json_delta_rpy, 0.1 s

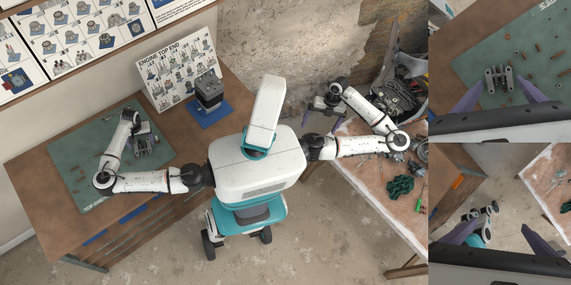R 196 -388 179, -18 10 -98, -50 -87 0, 128. L 388 421 63, 0 0 -100, 4 100 0, 97. Base. Camera -367 295 1465, 43 -14 -89, -27 -96 2

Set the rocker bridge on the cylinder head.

{"left": {"position": {"x": 0.5, "y": 0.0, "z": -4.1}}}
